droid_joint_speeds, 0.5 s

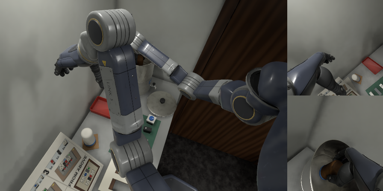R joints 38 51 -35 59 -8 -89 68, 578 -493 942, 0 0 -100, 20 -98 0, 43, tips 17 15 124, 21 72 125, 3 74 126, -13 66 121, -28 68 109. L joints -36 75 -3 72 -20 -115 23, 538 -69 1233, 0 0 -100, -100 0 0, 96, tips 15 12 123, 21 -106 124, 4 -106 125, -13 -107 122, -28 -104 102. Torso joints 652. Base. Camera 257 176 1638, 21 -55 -81, -88 -47 9

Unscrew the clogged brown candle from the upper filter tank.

[0.00, 0.00, 0.00, 0.00, 0.00, 0.00, 0.00, 0.44, 0.006, -0.093, 0.026, 0.002, 0.060, 0.014, -0.003, 0.045, 0.010, -0.001, 0.024, 0.003, 0.000, 0.019, 0.000, 0.00, 0.00, 0.00, 0.00, 0.00, 0.00, 0.00, 0.00, 0.000, 0.000, 0.000, 0.000, 0.000, 0.000, 0.000, 0.000, 0.000, 0.000, 0.000, 0.000, 0.000, 0.000, 0.000, 0.000, 0.000, 0.000, 0.000]
